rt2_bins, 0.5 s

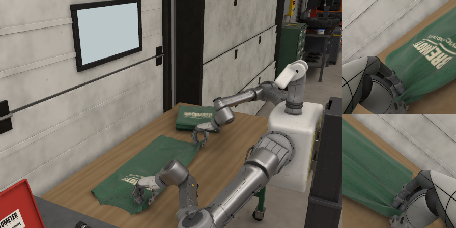R 556 -256 828, 17 1 -99, 99 3 17, 14, tips 16 35 134, 25 65 136, 6 66 135, -11 65 131. L 539 322 829, 17 1 -98, -98 -4 -17, 15, tips 16 -35 134, 25 -66 136, 6 -66 135, -11 -66 131. Base. Camera -131 1348 1697, 44 -82 -37, -88 -47 -1

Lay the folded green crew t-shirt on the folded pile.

0 124 128 131 127 137 128 203 128 126 128 128 131 128 128 130 128 128 131 128 125 128 130 127 138 128 204 128 130 128 128 125 128 129 125 128 128 125 128 128 128 128
